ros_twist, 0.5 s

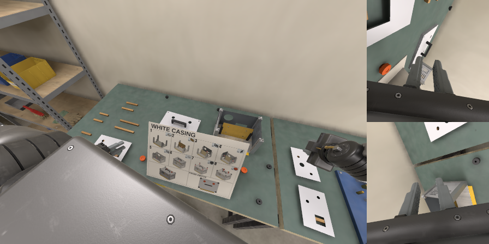R 582 -260 255, 67 0 -74, -74 0 -67, 29. L 265 488 98, 94 -18 -30, 34 22 91, 20. Base. Camera 116 38 732, 54 31 -78, 49 -87 0

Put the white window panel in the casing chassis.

right_twist: {linear: {x: 0.000, y: 0.000, z: 0.000}, angular: {x: 0.00, y: 0.00, z: 0.00}}
right_gripper: {position: 0.029}
left_twist: {linear: {x: -0.192, y: 0.148, z: -0.038}, angular: {x: 0.42, y: 0.57, z: 0.49}}
left_gripper: {position: 0.020}
cmd_vel: {linear: {x: 0.000, y: 0.000}, angular: {z: 0.000}}
